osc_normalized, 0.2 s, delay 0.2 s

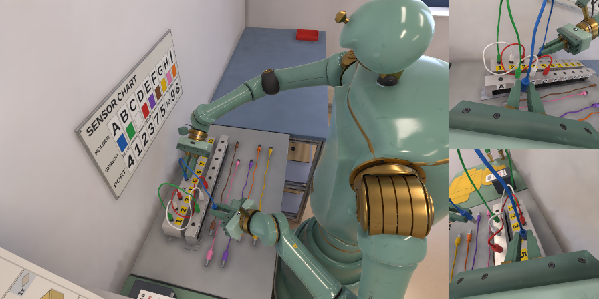R 571 18 114, 11 80 -59, 99 -13 0, 12. L 431 137 117, 84 -35 -42, -39 -92 0, 14. Base. Camera 269 549 836, 20 -67 -72, -97 -24 -5

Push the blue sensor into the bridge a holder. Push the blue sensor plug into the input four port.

[0.015, 0.025, -0.019, 0.001, 0.002, -0.011, 0.99, 0.009, -0.010, 0.002, -0.004, -0.003, 0.027, 0.99, 0.000, 0.000, 0.000]
